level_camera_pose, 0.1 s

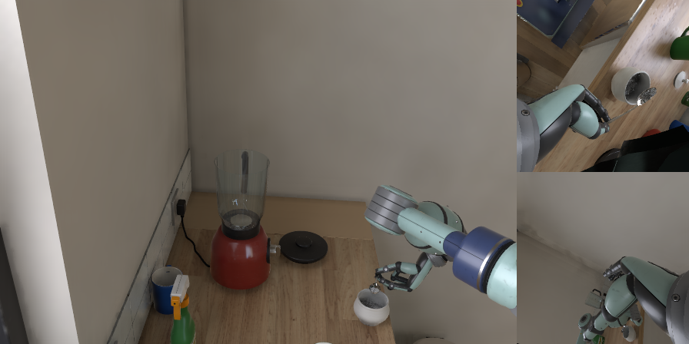R 828 478 1017, -97 -8 -24, -24 8 97, 96, tips 15 -12 123, 21 106 124, 4 106 125, -13 107 122. L 351 899 1101, -95 11 27, -2 -95 32, 0, tips 15 -41 124, 23 -53 125, 6 -53 125, -10 -43 56. Camera 1876, 1 48 88, 100 -3 0
R707619504403492476476508597096t500500500i500500500m500500500r500500500 L588725525405511527498405532000t500500500i500500500m500500500r500500500

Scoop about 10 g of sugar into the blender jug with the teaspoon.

L588724525404511527498405531000t500486494i498508497m500507496
